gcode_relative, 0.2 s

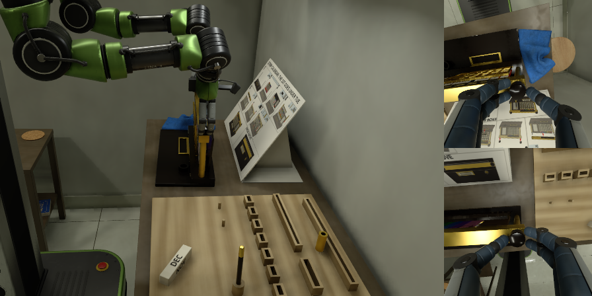R 499 -93 987, 0 -2 -100, -1 -100 2, 25, tips 0 -24 145, 12 18 146, -12 19 146. L 513 229 987, -1 -1 -100, 28 96 -1, 24, tips 0 22 145, 12 -20 146, -12 -19 146. Base. Camera 386 -996 1423, 16 86 -48, 99 -14 7

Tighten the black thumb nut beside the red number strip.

T1 G91 G1 X0.7 Y-0.5 Z-0.8 A0.2 B-0.1 C16.4 S25.0
T2 G91 G1 X-0.5 Y-1.1 Z-0.8 A-0.1 B0.2 C16.4 S22.9
